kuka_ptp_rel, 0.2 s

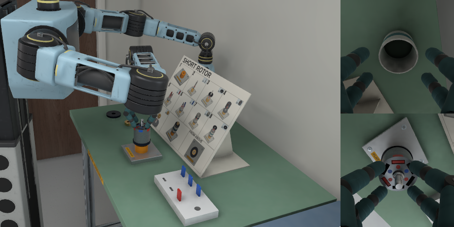R joints 81 25 -92 122 -102 89 -72, 327 -19 123, 3 1 -100, 98 -18 3, 28, tips 19 -22 131, 19 22 131, -19 21 131, -19 -21 131. L joints 79 41 -89 53 -92 80 13, 592 362 79, 0 0 -100, 100 2 0, 66, tips 19 42 131, 19 -41 131, -19 -41 131, -19 41 131. Torso joints 730. Base. Camera 307 -1137 677, 9 90 -42, 100 -8 5

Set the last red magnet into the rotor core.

R: PTP_REL {A1 2.04, A2 1.73, A3 3.03, A4 1.31, A5 4.15, A6 2.14, A7 0.64}
R: GRIP(30.3)
R: SET_thumb({thumb_x 0.0, thumb_y -1.2, thumb_z 0.0})
R: SET_index({index_x 0.0, index_y 2.3, index_z 0.0})
R: SET_middle({middle_x 0.0, middle_y 3.1, middle_z 0.3})
R: SET_ring({ring_x 0.0, ring_y -3.2, ring_z 0.3})
L: PTP_REL {A1 0.01, A2 0.02, A3 0.00, A4 0.06, A5 -0.01, A6 0.00, A7 0.04}
L: GRIP(66.3)
